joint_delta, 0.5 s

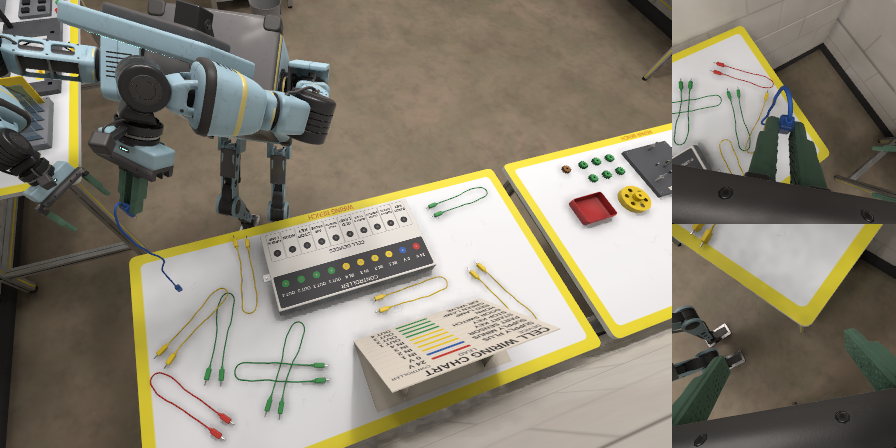R joints -10 117 43 114 126 -59 -37, 473 -271 214, 15 45 -88, 95 -31 0, 110. L joints 154 12 -79 67 -88 90 -140, 588 13 500, 58 -22 -79, -34 -94 1, 12. Torso joints 382. Base. Camera 869 368 1056, -47 1 -88, -11 99 7

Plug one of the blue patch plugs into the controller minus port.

L500500500500500500500489 B500500500
